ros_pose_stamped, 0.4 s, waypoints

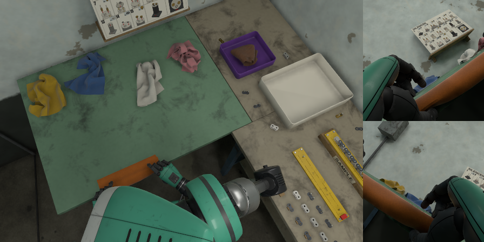R 314 -106 821, 75 40 -53, 47 25 85, 25, tips 16 19 124, 15 74 125, 6 43 74, -10 40 65, -21 39 59. L 313 84 823, 75 -40 -53, -47 25 -85, 24, tips 15 -20 124, 16 -74 125, 6 -43 74, -10 -40 65, -21 -39 59. Base. Camera -5 -93 2042, 35 -17 -92, -45 -89 0
right_pose: {position: {x: 0.3140, y: -0.1056, z: 0.8211}, orientation: {x: 0.450, y: 0.749, z: 0.416, w: 0.251}}
right_gripper: {position: 0.0246}
right_thumb: {thumb_x: 0.0156, thumb_y: 0.0192, thumb_z: 0.1239}
right_index: {index_x: 0.0154, index_y: 0.0741, index_z: 0.1251}
right_middle: {middle_x: 0.0057, middle_y: 0.0434, middle_z: 0.0735}
right_ring: {ring_x: -0.0099, ring_y: 0.0404, ring_z: 0.0654}
right_little: {little_x: -0.0211, little_y: 0.0394, little_z: 0.0589}
left_pose: {position: {x: 0.3134, y: 0.0841, z: 0.8232}, orientation: {x: -0.450, y: 0.750, z: -0.417, w: 0.250}}
left_gripper: {position: 0.0238}
left_thumb: {thumb_x: 0.0153, thumb_y: -0.0198, thumb_z: 0.1242}
left_index: {index_x: 0.0157, index_y: -0.0740, index_z: 0.1248}
left_middle: {middle_x: 0.0063, middle_y: -0.0432, middle_z: 0.0738}
left_ring: {ring_x: -0.0097, ring_y: -0.0400, ring_z: 0.0654}
left_little: {little_x: -0.0214, little_y: -0.0394, little_z: 0.0590}
base: {forward: 0.0000, left: 0.0000, turn_left: 0.000}

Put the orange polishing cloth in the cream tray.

right_pose: {position: {x: 0.3118, y: -0.1070, z: 0.8286}, orientation: {x: 0.450, y: 0.749, z: 0.416, w: 0.251}}
right_gripper: {position: 0.0000}
right_thumb: {thumb_x: 0.0168, thumb_y: 0.0443, thumb_z: 0.1191}
right_index: {index_x: 0.0171, index_y: 0.0514, index_z: 0.1208}
right_middle: {middle_x: 0.0060, middle_y: 0.0435, middle_z: 0.0678}
right_ring: {ring_x: -0.0098, ring_y: 0.0402, ring_z: 0.0599}
right_little: {little_x: -0.0205, little_y: 0.0404, little_z: 0.0545}
left_pose: {position: {x: 0.3111, y: 0.0854, z: 0.8301}, orientation: {x: -0.449, y: 0.750, z: -0.417, w: 0.250}}
left_gripper: {position: 0.0051}
left_thumb: {thumb_x: 0.0153, thumb_y: -0.0241, thumb_z: 0.1245}
left_index: {index_x: 0.0148, index_y: -0.0689, index_z: 0.1253}
left_middle: {middle_x: 0.0064, middle_y: -0.0433, middle_z: 0.0741}
left_ring: {ring_x: -0.0100, ring_y: -0.0400, ring_z: 0.0658}
left_little: {little_x: -0.0213, little_y: -0.0394, little_z: 0.0599}
